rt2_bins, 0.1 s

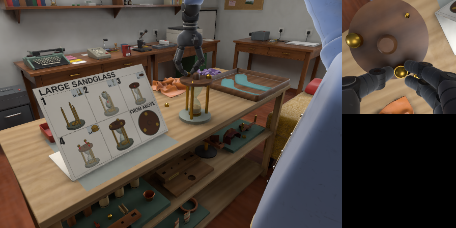R 684 -198 215, 0 0 -100, 57 82 0, 17, tips 0 -20 176, 15 18 176, -15 21 178. Base. Camera 24 578 493, 63 -64 -44, -71 -70 -1

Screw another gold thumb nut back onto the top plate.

0 129 127 128 128 128 151 222 128 128 128 128 128 128 128 128 128 128 128 128
